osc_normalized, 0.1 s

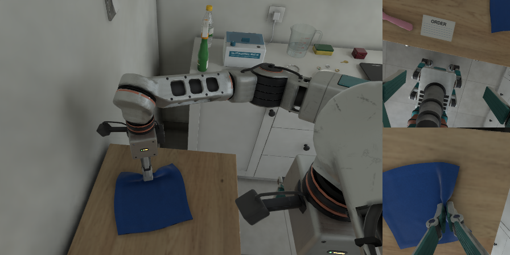R 692 -276 934, -2 4 -100, 30 -95 -5, 4. L 419 -18 1136, 0 0 -100, 0 -100 0, 144. Camera 563 139 1551, 3 -70 -71, -100 -8 4

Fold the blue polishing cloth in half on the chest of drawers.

[-0.015, 0.058, 0.033, -0.014, -0.002, 0.000, 1.00, 0.000, 0.000, 0.000, 0.000, 0.000, 0.000, -1.00]
